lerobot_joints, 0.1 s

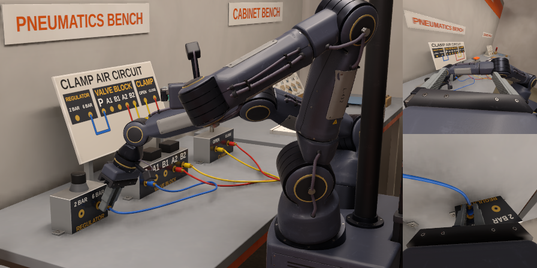R joints -57 86 -56 53 47 48 20, 605 191 49, 38 18 -91, 1 98 20, 15. L joints 30 -17 -28 114 58 105 66, 273 304 401, 55 -83 -7, -83 -55 5, 110. Torso joints 526. Base. Camera -309 1337 587, 47 -85 -23, -88 -48 0
{"right_j1.pos": -57.4, "right_j2.pos": 85.6, "right_j3.pos": -56.1, "right_j4.pos": 52.9, "right_j5.pos": 47.4, "right_j6.pos": 47.5, "right_j7.pos": 19.8, "right_grip.pos": 13, "left_j1.pos": 29.7, "left_j2.pos": -16.7, "left_j3.pos": -27.6, "left_j4.pos": 113.7, "left_j5.pos": 58.3, "left_j6.pos": 104.7, "left_j7.pos": 66.1, "left_grip.pos": 100, "t1.pos": 526.4, "forward.pos": 0.0, "left.pos": 0.0, "turn_left.pos": 0.0}

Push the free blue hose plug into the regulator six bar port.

{"right_j1.pos": -56.2, "right_j2.pos": 86.2, "right_j3.pos": -56.4, "right_j4.pos": 51.1, "right_j5.pos": 47.3, "right_j6.pos": 47.0, "right_j7.pos": 19.9, "right_grip.pos": 0, "left_j1.pos": 29.7, "left_j2.pos": -16.6, "left_j3.pos": -27.6, "left_j4.pos": 113.6, "left_j5.pos": 58.4, "left_j6.pos": 104.7, "left_j7.pos": 66.1, "left_grip.pos": 100, "t1.pos": 526.3, "forward.pos": 0.0, "left.pos": 0.0, "turn_left.pos": 0.0}
